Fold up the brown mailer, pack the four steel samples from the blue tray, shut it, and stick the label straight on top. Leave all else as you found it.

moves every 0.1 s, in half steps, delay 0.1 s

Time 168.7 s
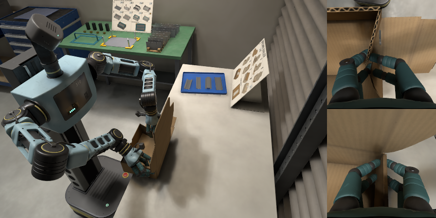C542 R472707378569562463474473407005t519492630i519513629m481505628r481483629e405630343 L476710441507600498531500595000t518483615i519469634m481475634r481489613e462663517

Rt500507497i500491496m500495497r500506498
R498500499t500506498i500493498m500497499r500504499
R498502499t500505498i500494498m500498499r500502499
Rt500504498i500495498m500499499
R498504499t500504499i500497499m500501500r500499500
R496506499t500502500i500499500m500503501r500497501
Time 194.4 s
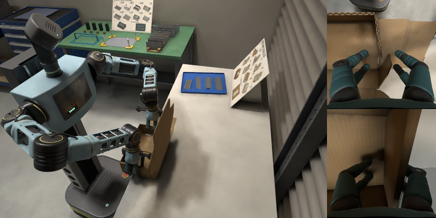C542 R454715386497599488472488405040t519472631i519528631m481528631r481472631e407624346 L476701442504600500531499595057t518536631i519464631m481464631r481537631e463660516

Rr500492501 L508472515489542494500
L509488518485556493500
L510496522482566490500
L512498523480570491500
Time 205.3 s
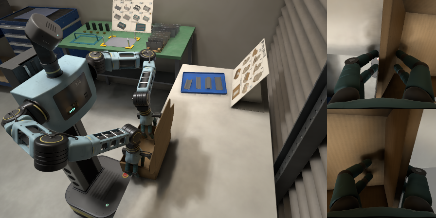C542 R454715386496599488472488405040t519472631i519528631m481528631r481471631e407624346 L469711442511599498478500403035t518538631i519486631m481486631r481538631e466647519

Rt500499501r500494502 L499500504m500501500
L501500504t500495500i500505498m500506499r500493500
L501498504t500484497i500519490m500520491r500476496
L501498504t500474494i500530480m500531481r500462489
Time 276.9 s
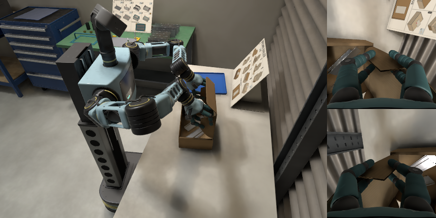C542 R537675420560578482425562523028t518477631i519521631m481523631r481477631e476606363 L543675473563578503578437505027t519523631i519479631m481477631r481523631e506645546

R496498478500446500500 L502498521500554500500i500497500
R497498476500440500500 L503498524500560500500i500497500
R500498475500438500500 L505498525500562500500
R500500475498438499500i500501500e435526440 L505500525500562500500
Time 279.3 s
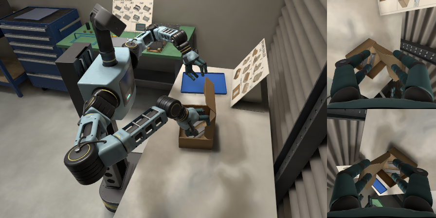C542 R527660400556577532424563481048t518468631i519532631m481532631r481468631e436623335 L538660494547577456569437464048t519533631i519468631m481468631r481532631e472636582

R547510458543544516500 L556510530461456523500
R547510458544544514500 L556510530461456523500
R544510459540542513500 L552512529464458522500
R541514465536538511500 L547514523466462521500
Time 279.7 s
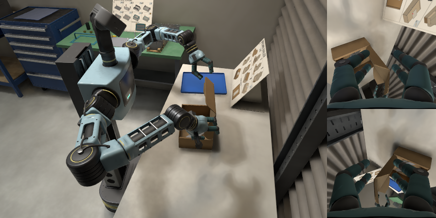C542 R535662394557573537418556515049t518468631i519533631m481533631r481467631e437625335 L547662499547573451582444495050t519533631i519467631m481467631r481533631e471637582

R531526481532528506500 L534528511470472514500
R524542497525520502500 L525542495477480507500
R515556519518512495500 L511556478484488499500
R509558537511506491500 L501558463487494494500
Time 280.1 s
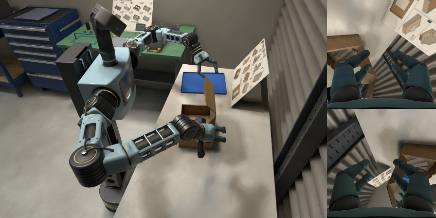C542 R542667390561568540421546541049t518467631i519533631m481533631r481467631e439627335 L555667501550568446586454521050t519533631i519467631m481467631r481533631e471639582

R504546554507500492500 L492546447492500493500
R502526568504496495500 L485526434495504494500
R500510573504486495500 L482508429495514496500
R499500571504476495500 L482500431495524496500
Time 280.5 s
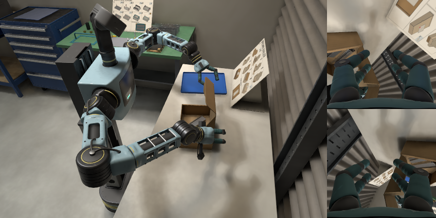C542 R543674397564564542423547543049t518467631i519533631m481533631r481467631e442627335 L554674494552564444585452524050t519533631i519467631m481467631r481533631e473641581

R499498563504466493500 L485496441494534494500
R500496552504458493500 L489496448494542494500
R501498542505450491500 L492496458494550494500m500499500
R502496534505444491500m500502500 L494496465494556494500
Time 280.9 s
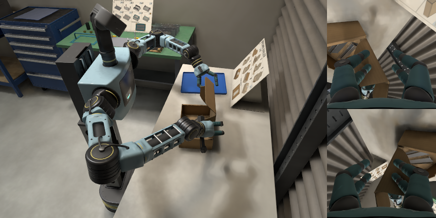C542 R543674409556562555418549529049t518467631i519533631m481532631r481467631e449627337 L552674482542561433586450508050t519533631i519467631m481468631r481533631e479644577

R499496529506440489500 L493498470494560492500m500498500
R497498529502438488500 L491498474495562488500
R493500527500438485500m500502500 L488500477497562484500e537522468
R490502526497438482500m500502500 L484502478499560483500e535518469
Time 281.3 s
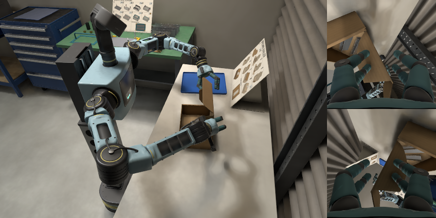C542 R543674413540559570415553505049t518467631i519533631m481533631r481467631e454631339 L551674478522558422583447484050t519533631i519467631m481467631r481533631e483647574

R482506524496440478500 L477508480500558479500m500499501
R476510524494444473500 L472512483500556473500
R468514521493448468500 L464514487499554468500
R464518522492450466500 L460518487499550464500
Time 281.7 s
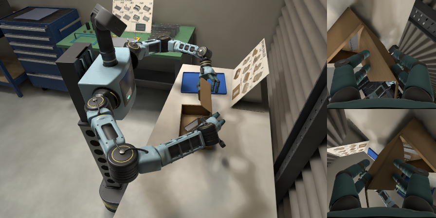C542 R541674417521557580425561476049t518467631i519533631m481534631r481467631e460634341 L548675475501557418567439459050t519533631i519467631m481466631r481533631e488650569

R459524518494454460500m500499500e502510501 L454524492498546460500m500501500
R455530515493456456500e492514498 L454530494497542455500r500499500
R455536511494460452500m500498500e480514490 L452536499497540451500m500502500
R456540507494464452500 L453540502497538451500r500498500
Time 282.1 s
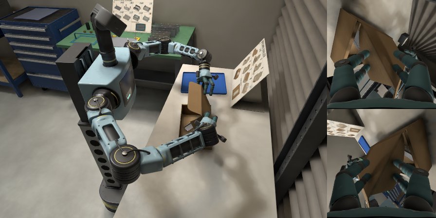C542 R533679421510557581453575453049t518467631i519533631m481535631r481466631e459637341 L540679473491557418535425444050t519533631i519467631m481465631r481535631e487653569

R463538505495468456500m500497500 L461538504495532455500m500503500
R470534501494474465500m500497501r500502500 L470534503497526463500r500497500
R481522500497484476500m500496501 L480524502497516476500m500504499r500496500
Lm500505499
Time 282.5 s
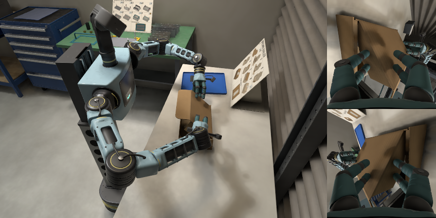C542 R528685421510558581480581445049t518467631i519533631m481535631r481465631e456640340 L534685474491557419506419442050t519533631i519467631m481465632r481536631e484655572

R496502501m500496500r500503500 Lr500495499
Lr500494499
Rr500503500 L498500499r500493499
Rm500496499r500503500
Rr500503500 Lm500504500r500493499
Lr500493499
R500488494m500496499r500504499 L502502501498502499500r500492499
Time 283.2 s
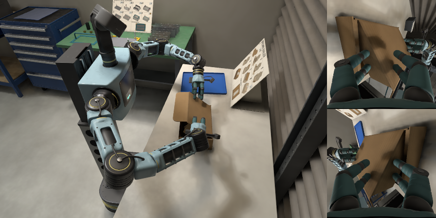C542 R527686421510557581484582444050t518467631i519533631m481534631r481466631e456640340 L533686474491557419502418442050t519533631i519467631m481467631r481535631e483655572

R502466475 L510508503493504496500
R503448465497502501500m500496499 L517512505490506493500r500492500
R502438461496508505500r500499500 L523516505488506490500r500492500
R498442474491520510500m500501500 L523516505488506490500
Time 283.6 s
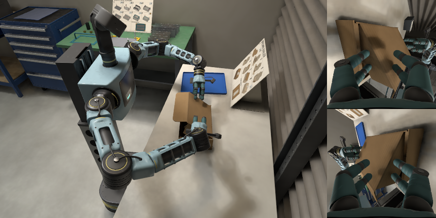C542 R527679417511558581482581444050t518467631i519533631m481530630r481469630e453638338 L536687475490554416498416446050t519533631i519467631m481469631r481533631e484656571

R492452493484534516500m500503501r500498501 L522518505490504493500
R484460512478548524500 L516518503492504493500m500501500
R480462525473560531500r500499500 L512520502m500499500
R477460533470570537500 L508518501
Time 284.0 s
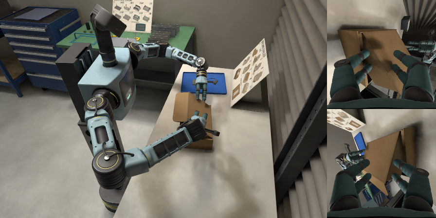C542 R526672417521568570460571442050t518467631i519533631m481533631r481467631e450633337 L539690475489550414494413450050t519533631i519467631m481470631r481532631e484659570

R477458535467574538500
R472462535467574538500e542430528 Lm500498500r500495499
R467468538468572536500
R448478544470568535500
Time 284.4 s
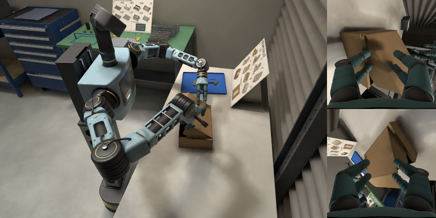C542 R523667421528583549429552452050t518467631i519533631m481533631r481467631e453626339 L539691475490550414494413451048t519533631i519469631m481469631r481533631e484659569

R425490552471564533500 Li500497500m500497500
R397502562471564533500 Li500496501m500496501
R373514571471564533500e561416578
R359522575471562533500e564414596 Li500495501m500495501
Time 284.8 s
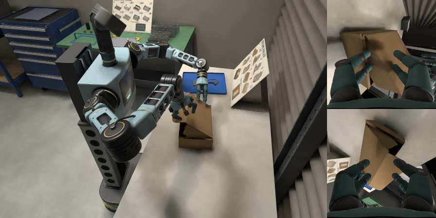C542 R507666431524595521406528480050t518467631i519533631m481533631r481467631e464611349 L539691475490550414494413450048t519533631i519469631m481469631r481533631e484659569

R358524572473558531500e562418610 Li500495501r500495500
R378526562476550528500 Li500494501m500495501
R412528546483538522500 Lm500494501
R453540529491526516500
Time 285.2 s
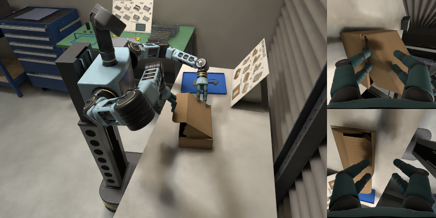C542 R487670441513599501401513506050t518467631i519533631m481533631r481467631e473599366 L539691475490550414494413451048t519533631i519469631m481469631r481533631e485659569

R494554513496514511500 Li500493500r500496499
R520566502499506510500 Lm500493500
R534572498501502511500
R539572496501500509500 Li500492500m500492500
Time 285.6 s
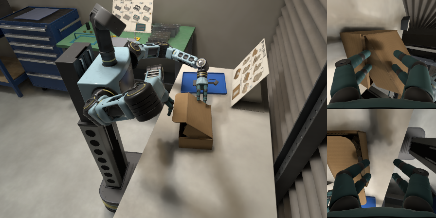C542 R488680443507600498401507512050t518467631i519533631m481533631r481467631e478602371 L539691475490550414494413450048t519533631i519469631m481469631r481532631e485659569

R542572494 Li500492501
R548566494501500492500t500498500 Lr500496500
R554560494498500479500r500497501 Li500492501m500492501
R552550493497500470500t500496501r500496501
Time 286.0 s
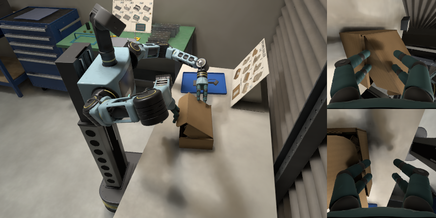C542 R495691442508600498401509512048t518469631i519533631m481533631r481470631e483607373 L540691475490550414494413450049t519533631i519468631m481468631r481533631e485659569

R545538495498500466500r500495501e507494523
R531526495498500466500 L497506497509500499500
R518518497498500468500t501496500r500496500 L496506492522500496500i500491501
R507512498497500470500r500496500 L495506488537500495500m500491501r500497500
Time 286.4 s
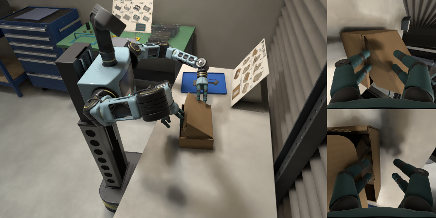C542 R502697441527596497404527512050t518467631i519533631m481533631r481468631e484606376 L540691475490553416494415447049t519533631i519468631m481468631r481532631e485659569

R500510500496500472500 L497506484545500495500i500491500
R498508499497500470500 L497508482550500495500m500491500
R498508499497500470500 L497510482550500493500
R499508497497500470500 L497512484553500492500
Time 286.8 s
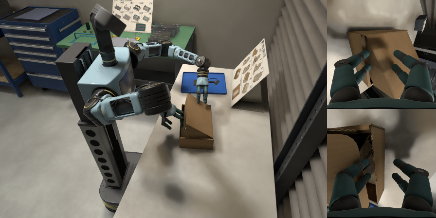C542 R502698441542590495410543511051t519466631i519533631m481533631r481467631e485605382 L539691473491572432492431428051t519533631i519466631m481466631r481533631e491655565

R499510497496500472500t499498500 L497514484553500492500
R496510499496500472500 L497516484550500493500m500493500
R494508500496500474500e513504550 L496516486548500494500m500494500
R494506500496500478500r500497500 L497516489540500494500e537478457
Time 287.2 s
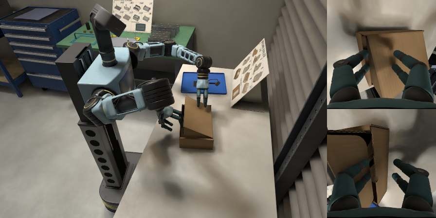C542 R502700441555583493417555510051t518466631i519533631m481533631r481467631e487606386 L539693472494587451489451414054t519533631i519463631m481462631r481533631e496652560

Rt500499500 L498512493526500496500i500499500m500504500
Li500504500m500506500
R499500497501500498500 Li500505500m500506500
Rr500495500 Li500506500
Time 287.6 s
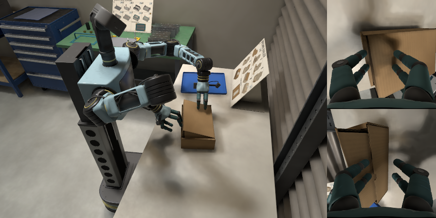C542 R502700441561579492422562509050t518467631i519533631m481533631r481468631e488606392 L539694471495593463489463408055t519533631i519462631m481464631r481533631e501649555

R501500498 Li500505500
Rr500494500 L497504497i500505500m500502500
R500498500499500502500 L497504497503500499500i500505500
R494494500501500509500 L497506495509500499500i500506500
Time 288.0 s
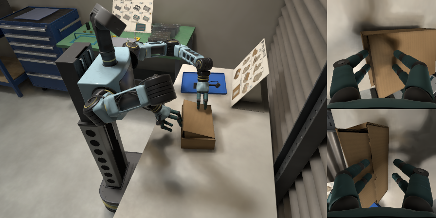C542 R502700441561579493422562509050t518467631i519533631m481533631r481468630e488606392 L539694471495593464489463408052t519533631i519465631m481466631r481534631e501649555

R485488500503500518500r500493501 L497506495516500497500r500495501
R479482500503500524500 L496508492520500496500i500506500
R478478497504500528500t500501500 L496508492522500496500
R486472485502500532500r500501500 L498508493522500496500r500496500
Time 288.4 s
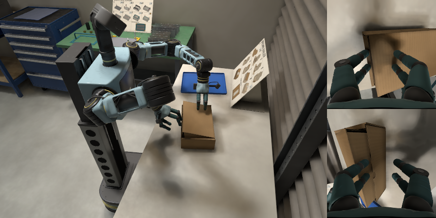C542 R499698441552585494416553510051t518466631i519533631m481533631r481462631e487604387 L539695471497596472488472405051t519533631i519466632m481467631r481532632e503648552

R499464470503500537500r500504500 L498508493522500496500
R511454451505500544500 L498508493520500496500i500506499
R520444435506500546500r500503500 L498506493518500497500i500505499
R530444417508498542500 L498506493516500497500r500498499
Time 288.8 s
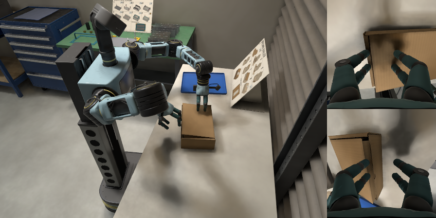C542 R499692437535593495407536511050t518467631i519533631m481533631r481465631e482602376 L539695471498598482488482402050t519533631i519467631m481467631r481531632e505647549

R540448401507496532500 L497506495515500498500r500499499
R551460378504492514500r500501500e409530389 L499506496515500498500
R564470359503490497500e397540394 L499508497515500498500
R570476344501488484500e390558398 L499508496516500497500r500501500
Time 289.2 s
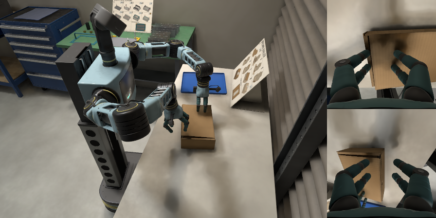C542 R507684417521598500402521509050t518467631i519533631m481533631r481466631e464607352 L539696470498600491488491401049t519533631i519468631m481467631r481531630e507646544

R570480338501488477500e385580405 L499508496516500497500
R564486331500488473500e381596418 L499508496516500497500i500503500
R553492326498488472500e376602434 L499506497515500498500r500502501
R534500320498488472500 L499502497511500497500i500502500
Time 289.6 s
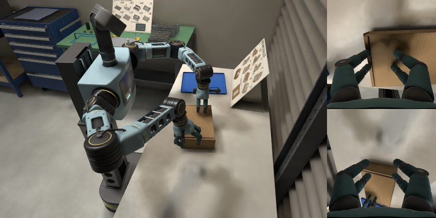C542 R519681391533594505406533502050t518467631i519533631m481533631r481467631e444621337 L539697470500600499488499401049t519533631i519468631m481467631r481531630e509645540

R518504317499488470500 L498494499r500503501
R502510316499488470500 L497472501
R491512317499488470500 L498448506498498499500t500501501i500499500r500504501
R484514317499488470500 L495430522491498501500i500498500
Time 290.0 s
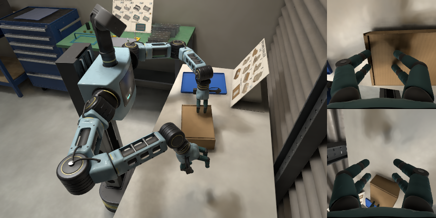C542 R521681366546588509411546496050t518467631i519533631m481533631r481467631e427633333 L539695469501600502488502401047t519533631i519470631m481467631r481533631e509644539

R482514318499486470500e417562518 L491428541482500503500i500497500r500501500
R482514318499486470500e442552517 L485432575474500504500r500499500
R483516321499486470500 L479434607465500506500r500499500
R483516321501488471500 L475432633456500505500
